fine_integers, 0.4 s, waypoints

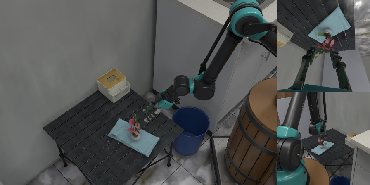R 235 659 623, -6 60 -80, -100 -9 1, 47. Camera -718 691 1897, 65 1 -76, 1 -100 0
23543,65903,62316,-19429,17763,6584,4654

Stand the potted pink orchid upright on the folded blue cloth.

30611,62920,66573,-19416,17744,6600,4654
